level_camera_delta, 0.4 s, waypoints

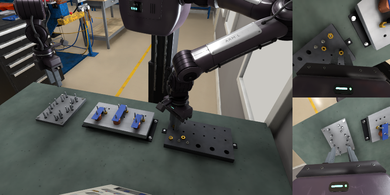R -386 410 637, 0 100 0, 84 0 -55, 38. L 114 529 497, 0 100 0, -57 0 82, 16. Base. Camera 571, 0 61 79, 100 0 0

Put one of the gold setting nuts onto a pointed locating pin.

L497438500500504500495 B500500500
